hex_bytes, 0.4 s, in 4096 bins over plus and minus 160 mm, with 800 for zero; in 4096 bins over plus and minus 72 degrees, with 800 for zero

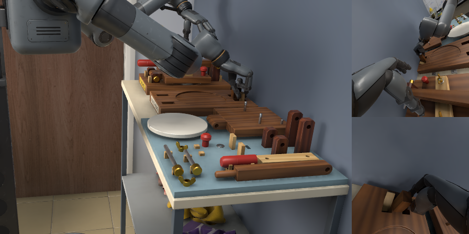R 250 389 1329, 19 98 4, 97 -18 -15, 0, tips 14 37 123, 24 55 125, 6 45 64, -14 43 57. L 97 265 1583, 16 98 -14, -72 21 66, 96, tips 17 13 122, 29 -106 123, 6 -107 125, -18 -107 121. Base. Camera 1246, 2 34 94, 100 -6 0

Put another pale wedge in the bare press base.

7EB80081C86B935816FFF8008008008008008008008008008008008007FD7F7803800800800000800800800800800800800800800800800800800800801
